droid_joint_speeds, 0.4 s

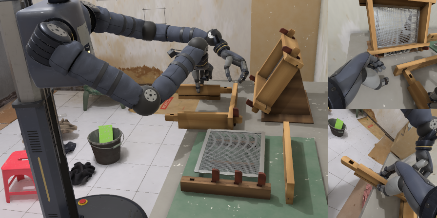R joints 52 3 -53 81 58 -78 -22, 514 115 866, -2 -2 -100, 18 98 -2, 11, tips 15 35 124, 23 61 125, 6 61 125, -10 43 56, -22 42 50. L joints 60 42 -64 68 -77 44 -172, 665 175 877, -14 -63 -76, -98 21 0, 24, tips 15 -28 124, 21 -67 125, 4 -67 125, -13 -67 122, -28 -69 109. Torso joints 663. Camera 472 -1287 1413, -7 91 -41, 100 4 -8

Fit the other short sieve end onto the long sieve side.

[0.03, 0.00, 0.02, -0.07, 0.03, 0.01, -0.06, 1.00, 0.000, 0.000, 0.000, 0.000, 0.000, 0.000, 0.000, 0.000, 0.000, 0.000, 0.000, 0.000, 0.000, 0.000, 0.000, 0.00, 0.00, 0.00, 0.00, 0.00, 0.00, 0.00, 0.75, 0.000, 0.000, 0.000, 0.000, 0.000, 0.000, 0.000, 0.000, 0.000, 0.000, 0.000, 0.000, 0.000, 0.000, 0.000, 0.000]
